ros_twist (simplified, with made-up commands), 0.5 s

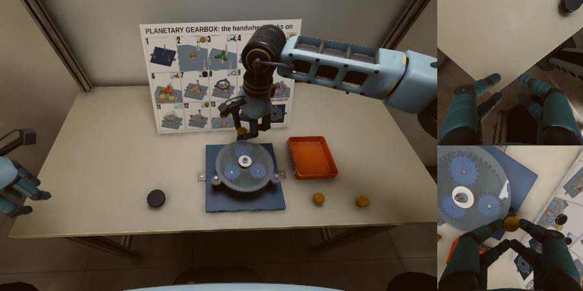R 478 -88 98, 0 1 -100, 87 49 1, 20, tips 18 -16 131, 19 20 131, -19 6 127, -19 -6 127. L 290 371 134, 0 0 -100, -65 -76 0, 28, tips 19 22 131, 19 -23 131, -19 -22 131, -19 21 131. Base. Head -1 56. Camera 125 1 538, 56 -1 -83, -2 -100 0

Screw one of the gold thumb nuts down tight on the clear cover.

right_twist: {linear: {x: -0.034, y: 0.005, z: 0.000}, angular: {x: -0.01, y: 0.01, z: -1.88}}
right_gripper: {position: 0.005}
right_thumb: {thumb_x: 0.000, thumb_y: 0.000, thumb_z: 0.000}
right_index: {index_x: 0.000, index_y: 0.000, index_z: 0.000}
right_middle: {middle_x: 0.000, middle_y: 0.000, middle_z: 0.000}
right_ring: {ring_x: 0.000, ring_y: 0.000, ring_z: 0.000}
left_twist: {linear: {x: 0.000, y: 0.000, z: 0.000}, angular: {x: 0.00, y: 0.00, z: 0.00}}
left_gripper: {position: 0.028}
left_thumb: {thumb_x: 0.000, thumb_y: 0.000, thumb_z: 0.000}
left_index: {index_x: 0.000, index_y: 0.000, index_z: 0.000}
left_middle: {middle_x: 0.000, middle_y: 0.000, middle_z: 0.000}
left_ring: {ring_x: 0.000, ring_y: 0.000, ring_z: 0.000}
cmd_vel: {linear: {x: 0.000, y: 0.000}, angular: {z: 0.000}}
head: {pan: 0.00, tilt: 0.00}
